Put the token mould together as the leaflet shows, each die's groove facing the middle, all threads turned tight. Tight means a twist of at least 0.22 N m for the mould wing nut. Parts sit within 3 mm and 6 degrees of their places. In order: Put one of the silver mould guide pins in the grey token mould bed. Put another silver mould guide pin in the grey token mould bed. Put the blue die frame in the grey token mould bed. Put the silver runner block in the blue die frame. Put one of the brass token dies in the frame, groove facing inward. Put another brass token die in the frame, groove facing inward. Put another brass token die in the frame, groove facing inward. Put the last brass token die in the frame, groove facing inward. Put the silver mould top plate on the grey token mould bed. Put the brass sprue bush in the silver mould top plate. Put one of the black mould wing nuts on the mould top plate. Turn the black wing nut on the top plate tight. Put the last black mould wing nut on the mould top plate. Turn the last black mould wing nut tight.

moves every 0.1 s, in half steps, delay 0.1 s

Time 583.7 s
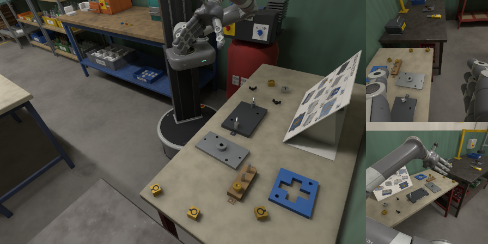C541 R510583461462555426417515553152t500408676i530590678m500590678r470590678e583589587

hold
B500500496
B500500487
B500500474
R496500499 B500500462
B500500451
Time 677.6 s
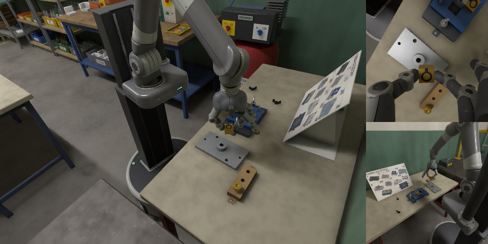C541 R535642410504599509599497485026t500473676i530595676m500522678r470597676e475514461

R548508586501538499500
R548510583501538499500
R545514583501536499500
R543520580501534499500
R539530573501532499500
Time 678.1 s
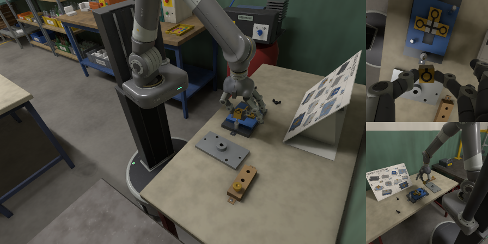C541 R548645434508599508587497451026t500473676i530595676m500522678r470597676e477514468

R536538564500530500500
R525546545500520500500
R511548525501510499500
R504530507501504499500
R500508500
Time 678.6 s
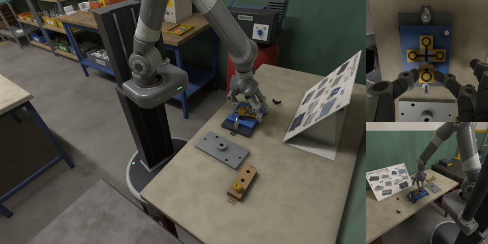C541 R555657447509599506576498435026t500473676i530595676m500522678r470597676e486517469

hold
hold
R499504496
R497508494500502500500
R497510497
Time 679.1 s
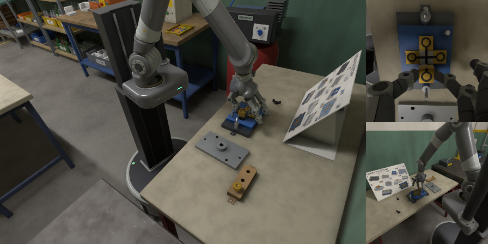C541 R554658446509599506576497435026t500473676i530595676m500522678r470597676e487517468

R499512501
R500510503
R501508501
R501508501
R501510501
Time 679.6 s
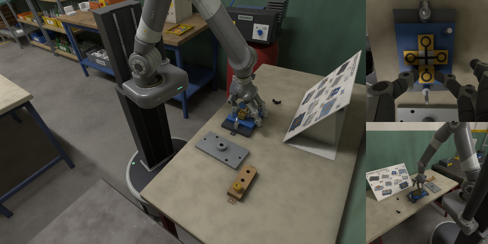C541 R554661446509599506575497434026t500473676i530595676m500522678r470597676e489518467

R500512500
R499512499
hold
hold
hold
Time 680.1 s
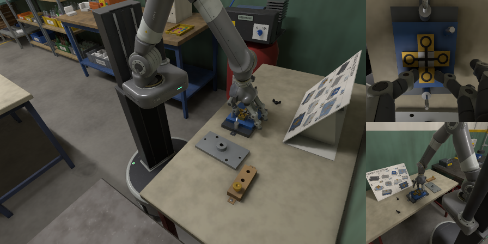C541 R555664446509599506576497434026t500474675i530595676m500522678r470597676e490519466

hold
R500504500t500515495m500478492
Rt500505499m500492498
Rt500499500m500501500
R500502500t500497500m500501499
R499490501t500496500m500502499
R499474501t500495500m500503499
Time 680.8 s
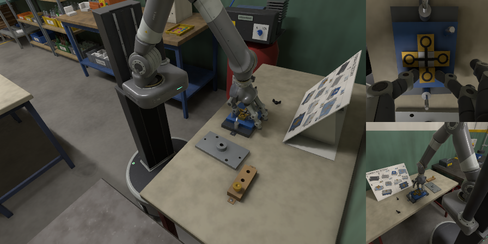C541 R555664446509599506575498434030t500472675i530595676m500525678r470597676e490519467

R500464500t500496500i500514493m500506500r500513492
R500466500i500517491r500517490
R501478499t500498500i500517490r500516490
Ri500516489r500515489
R500500500i500513490r500511491
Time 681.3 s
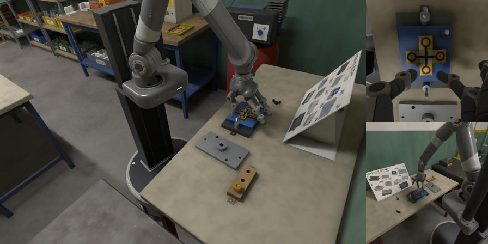C541 R555656446509599506575497434040t500468675i530612667m500531678r470614666e485516469

Ri500509492r500508493
Ri500505496r500504496
Rr500502498
R497492494500508500500t500491500i500501499m500509500
R489476485501522499500r500501499
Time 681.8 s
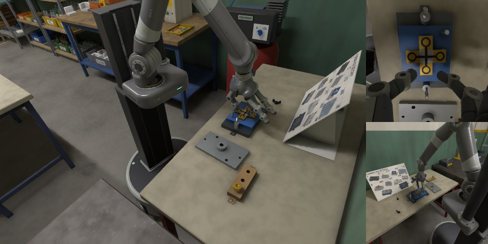C541 R554657446509599506575497434041t500467675i530625657m500531678r470624657e485516469

R479468473500538497500i500501499m500507500
R469474463502554496500i500503497
R467482460504562496500
R467488457503562494500i500504496
R467494457502562493500
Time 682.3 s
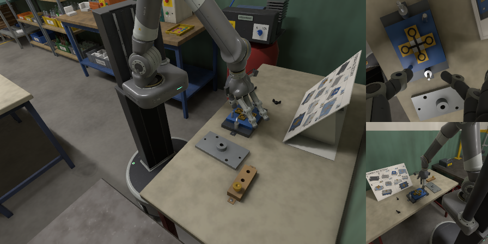C541 R547650436515599502532497405058t500459675i530621660m500539678r470624657e475512471

R465498459502564493500
R465500459500564494500
R467502460499564493500
R467504460498564491500
R468506459496562493500
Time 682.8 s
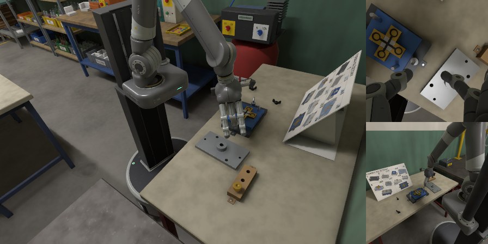C541 R538650426521598493476498403058t500458675i530622660m500539678r470624657e470511473

R468510459496562493500
R468514459495564494500
R468520459493564493500
R470526460492564494500e542508516
R472530463493556495500e555514523
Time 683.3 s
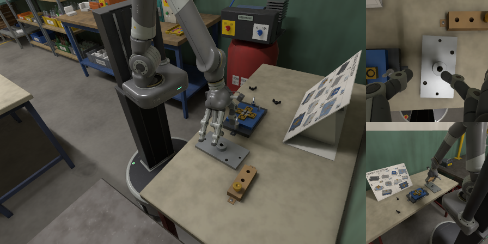C541 R529654414518595476425498434058t500458675i530622660m500539678r470624657e474512475

R479528471492546497500e558516523
R484522479493532498500
hold
hold
R500500500
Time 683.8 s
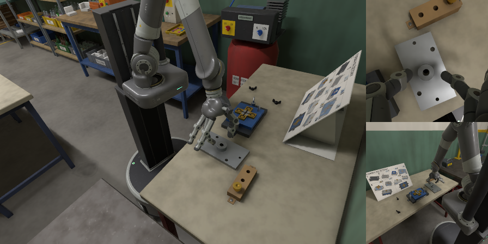C541 R525659408512594468408498460058t500458675i530622660m500539678r470624657e483514478

hold
R500510500
R500528500
R500538500
R500536500
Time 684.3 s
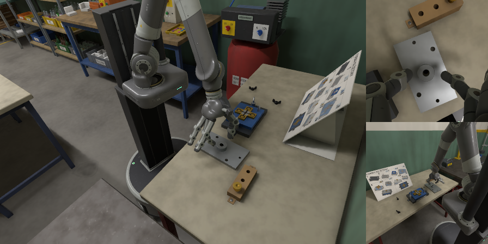C541 R525663408512594467409497460058t500458675i530622660m500539678r470624657e487516475

R499528501
R499522501
R499514501
hold
R500500500
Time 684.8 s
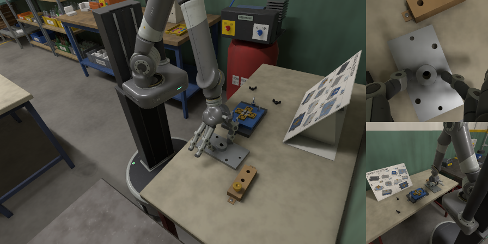C541 R525669408512594467409497459058t500458675i530622660m500539678r470624657e491518473

hold
hold
R500502500t500508500i500503497m500492500
Rt500511500m500488500
Rt500511500m500488500
Rt500503500m500495499r500500501
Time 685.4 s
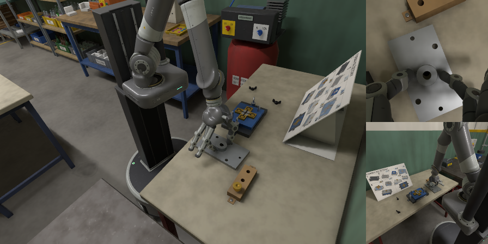C541 R525669408512594467409498459043t500465676i530621660m500531678r470624657e491518472

Rt500516495i500501499m500475491r500497503
Rt500530488i500498502m500455477r500493506
R500502500t500535484i500494505m500449471r500493506
Rt500529488i500491507m500457478r500492506
Rt500523492i500490507m500464484r500492506
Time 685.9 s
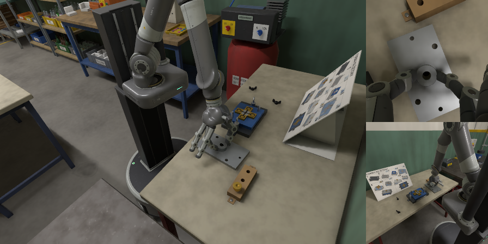C541 R525670408512594468409498459034t500470674i530615665m500527677r470617663e491519472

R500496500t500517495i500491506m500472489r500492506
R504474499t500516496m500474491r500492505
R511444498500498500500t500518494i500495503m500471488r500492505
R527414497500492500500t500523492m500466485r500492505
R540396499500484500500t500527489m500460480r500492505
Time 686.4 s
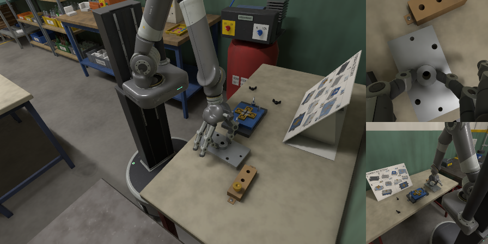C541 R528660408512594468410497457034t500469675i530604672m500526677r470605671e484515477

R555406513497466500500t500531487i500498501m500455476r500492504
R564430529499450499500t500535484m500451471r500495502
R566456540500442500500t500538482i500498501m500446467r500497501
R563472546500438500500i500498501r500497501
R558486550500436500500
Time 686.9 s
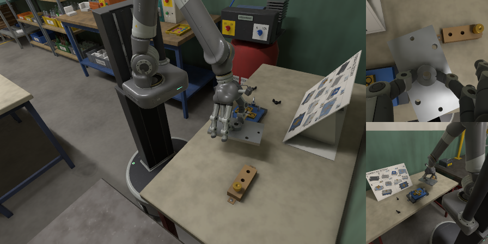C541 R543644415523594475434496425033t500470675i530602673m500526677r470597675e471511477

R557492551500436497500t500537483i500498501
R552496552500436497500
R548496556501438499500
R539498562501438499500t500536483i500499500m500447468
R529500565501436499500
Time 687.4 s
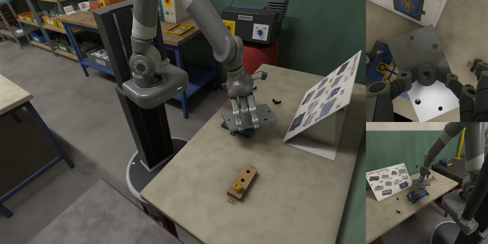C541 R558644430533594493488497401033t500470675i530600674m500526677r470595676e474512474

R516504572501438499500i500498500
R504506577501440499500i500497501
R492508572501450499500i500496502
R484506557501462499500
R486502532500480500500
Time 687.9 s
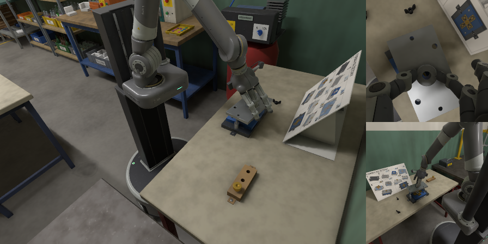C541 R560647450532594511541497409033t500470675i530596676m500526677r470595676e474512473

R492498510500494500500
hold
R499494499
R499494499
R499500499501502499500
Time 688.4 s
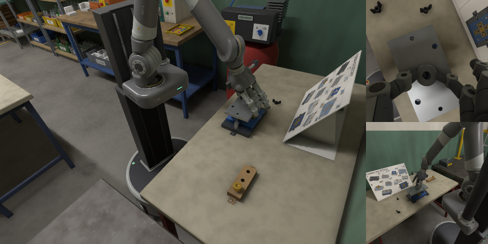C541 R559648453532594513547497412033t500470675i530595677m500526677r470595676e474512473

R499506499
R497510500501500499500
R499514501
R499524501
R499530499
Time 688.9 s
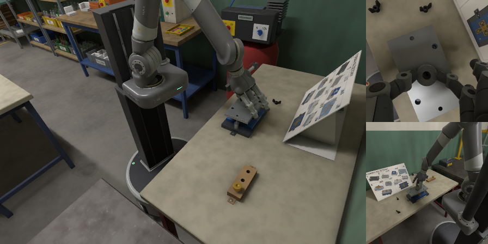C541 R559652453532594514546497411033t500470675i530595677m500526677r470595676e478513470

R499526499
R497518500
R497506500500500500500
R497498500
hold
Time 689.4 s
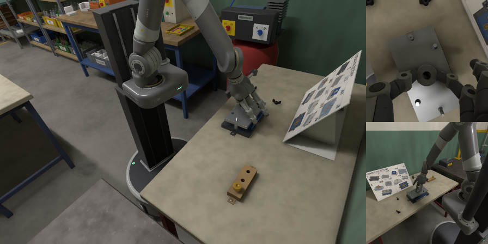C541 R559658453532594514546497411033t500470674i530595677m500526677r470595676e481515468

hold
R500502500t500528488m500457478
Rt500510497m500484495
Rt500499500m500500501
R500498500t500498500m500502500
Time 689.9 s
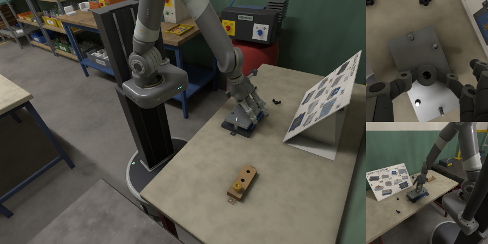C541 R559658453532594514546497411035t500469675i530595677m500527677r470595676e482515468

R499478499t500497500m500503500
R496454493500502500500t500497500m500503500
R488446465501510499500t500491501i500515492m500509500r500514493
R479452435503518497500t500494501i500520488r500520489
R475468412502524496500t500495501i500521487r500520488
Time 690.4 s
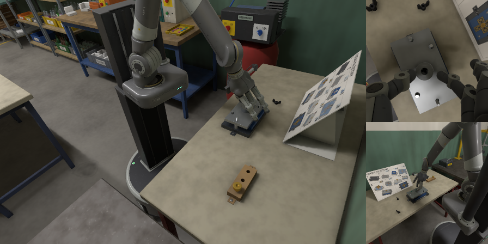C541 R557649447534593513542497409049t500463675i530602673m500534678r470603673e473512471

R474484405502528496500i500516489r500515489
R472494404502528496500i500511492r500510492
R471498399500528494500i500506495r500507494
R470498401500528494500i500503497
R470498404500528494500r500502498
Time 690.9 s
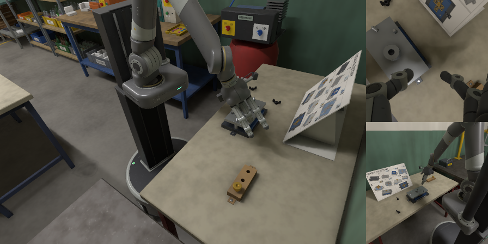C541 R550645420541591505516498401055t500460676i530623658m500538678r470623659e471512465

R472500404500528494500i500501499
R472502404499528496500i500504497r500501499
R472504406499526496500
R472506409497526494500i500502498
R475510412497526494500
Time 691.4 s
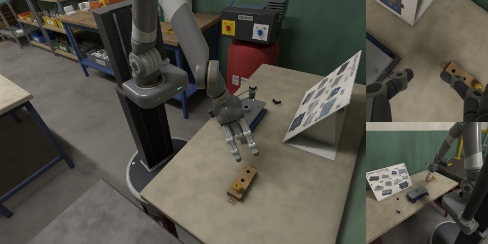C541 R542646394545589494491498400055t500460676i530625657m500538678r470624657e473515456

R476512414497526494500
R476514417499524496500
R476518419499524496500
R477520421496524496500
R478524425496522496500
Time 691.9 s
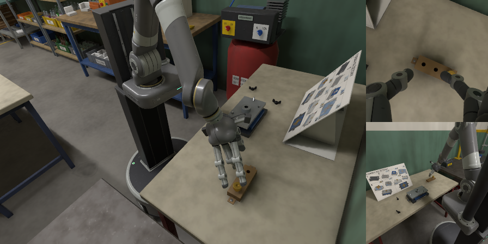C541 R535650370546587482467498406055t500460676i530625657m500538678r470624657e477520445

R481526437497518497500
R484524450497516497500
R493512471
hold
hold
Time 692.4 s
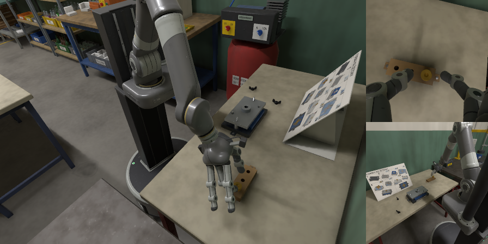C541 R531655356546585475455498411055t500460676i530625657m500538678r470624657e478524438

hold
R500520503t500504500m500496500
R501540504499500501500t500505500m500495500
R500542503t500505500
R501534501t500505500m500496500
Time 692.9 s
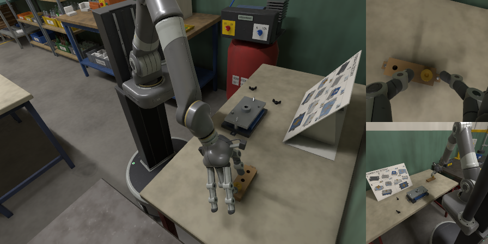C541 R532661357545586474455497411049t500463676i530625657m500535678r470624657e479526434

R499526501t500505500m500496500
R500520500t500505500m500496500
R500510500t500505500m500496500
Rt500505500m500496500
Rt500505500m500496500
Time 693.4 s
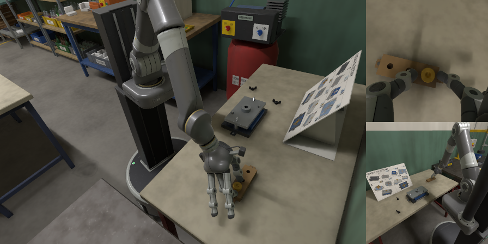C541 R532666357545585474455497411036t500470676i530625657m500529678r470624657e479528431

Rt500505500m500496500
Rt500505500m500496500
Rt500505500m500496500
Rt500505500m500501500
R500496500t500506498i500497502m500490497r500498502
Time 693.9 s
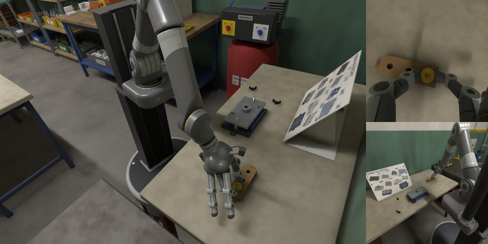C541 R531666357545585474455497411026t500476676i530625657m500525678r470624657e479528431

R500480500t500512495i500493506m500479492r500493506
R500460503t500517492i500493506m500469487
R505444517500504500500i500492506m500472488r500492506
R511440536500508500500t500518493i500492506m500471488r500492506
R518440562500512500500i500492506r500492506
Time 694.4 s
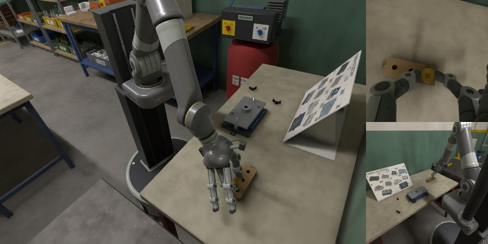C541 R532656360545585473453497412023t500478675i530616664m500524677r470616664e477522441

R524444581500516500500i500492505r500492505
R524456583500518500500i500492505r500492505
R521470578501518501500i500492505r500492505
R521480568501514501500i500492505r500492505
R517486555500510500500i500492504r500492504
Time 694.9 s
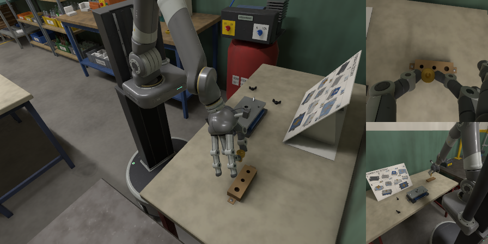C541 R538644380540585467440497420023t500478675i530604672m500524677r470604672e474513462

R512492543500510500500e493492531
R509496537501508501500e497494527
R511494536501508501500i500497501r500497501e501496531
R512494537500508500500
R511496536500508500500
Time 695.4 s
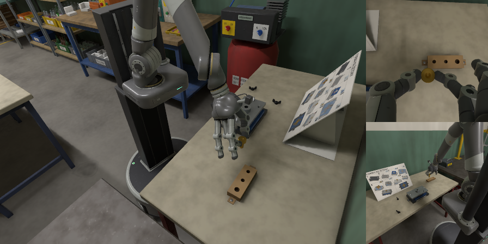C541 R542642393536585463433496426023t500478675i530595676m500524677r470596676e473512471

R510496534500508500500
R510498534500508500500
R510498534500508500500e506500530
R510498532500508500500
R510498532500508500500
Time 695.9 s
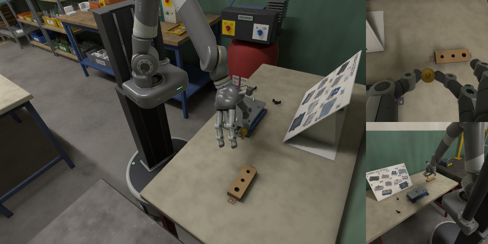C541 R544641401534585460428497431023t500478675i530595676m500524677r470595676e475511481

R511498536501508501500
R512498540501508501500e511504542
R513498542500508500500e506506543
R512500543500510500500e509508549
R513500545500510500500e509508549
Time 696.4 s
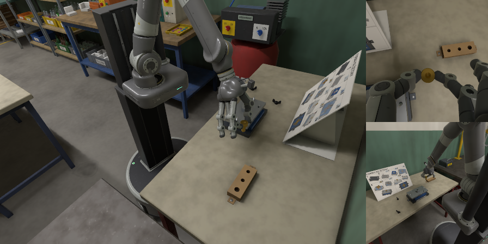C541 R547641412530586458423497437023t500478675i530595676m500524677r470595676e477513493

R517498552500512500500e510510559
R519498566500514500500e508516571
R523500579500516500500e507522583
R525502588500520500500e509532594
R528504591500520500500e506536594
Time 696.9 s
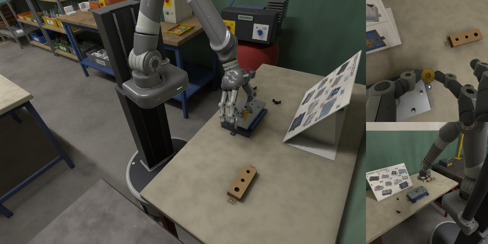C541 R552641429525586454415497448023t500478675i530595676m500524677r470595676e480518514

R525506585500518500500e500524559
R520506573500516500500e493504517
R519508563500514500500e497500503
R517514558500512500500e508512515
R515518546501510501500
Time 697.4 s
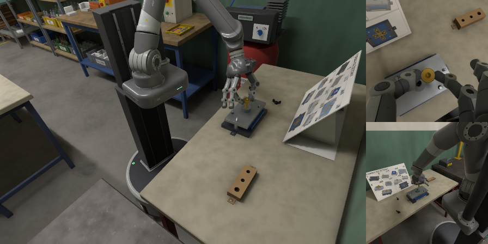C541 R558643450517585450407497463023t500478675i530595676m500524677r470595676e480523524

R507512523
hold
R496498498501500499500
R497498500
hold
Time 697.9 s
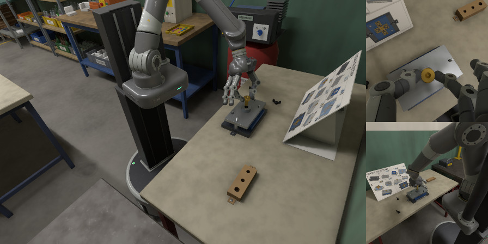C541 R559645455515585450406497466023t500478675i530595676m500524677r470595676e481524526

R501502499
R503506497
R503508497
R501510499
R500510500
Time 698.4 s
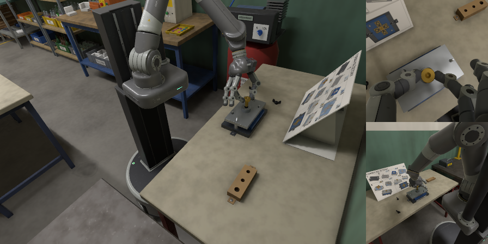C541 R560646455515585450406497466023t500478675i530595676m500524677r470595676e483525526

R499510499
R499510499
R500506500
hold
hold
